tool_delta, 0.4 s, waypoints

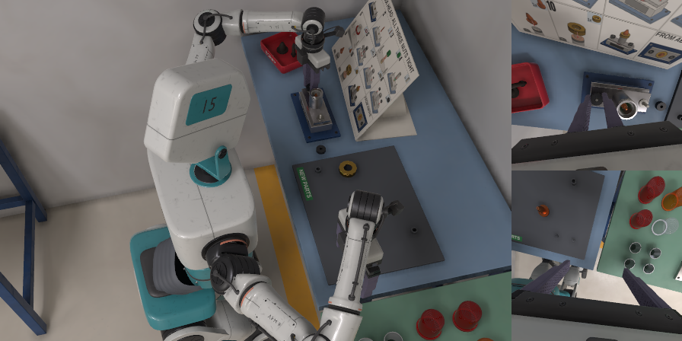R 173 1253 631, 0 100 0, 32 0 -95, 128. L 114 1359 1319, 0 100 0, 46 0 -89, 27. Base. Camera 1425, -4 81 59, 100 4 0

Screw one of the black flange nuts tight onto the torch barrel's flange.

R500500500 L500500500500500602473 B500500500
